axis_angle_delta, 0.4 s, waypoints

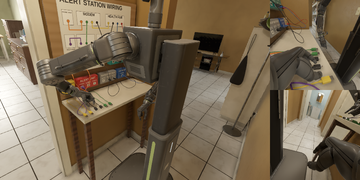R 152 -135 700, -32 22 -92, 28 95 13, 16, tips 13 19 104, 13 60 105, 6 37 62, -8 34 56, -18 33 50. L 360 182 869, -67 -6 -74, -9 100 0, 16, tips 12 -19 104, 13 -59 105, 5 -36 62, -8 -34 56, -18 -33 50. Base. Camera -368 602 1386, 58 -69 -44, -74 -67 7

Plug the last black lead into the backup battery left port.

right position: 0.0 0.0 0.0; gripper: 1.7; thumb: 0.0 0.0 0.0; index: 0.0 0.1 0.0; middle: 0.0 0.0 0.0; ring: 0.0 0.0 -0.1; little: 0.0 0.0 -0.1
left position: -0.6 -2.6 -3.0; rotation: -0.02 0.08 -1.00 1.0; gripper: 1.6; thumb: 0.0 0.0 0.0; index: -0.1 0.0 0.0; middle: 0.0 0.0 0.0; ring: 0.0 0.0 0.0; little: 0.1 0.0 0.0
base: 0.0 0.0 0.0
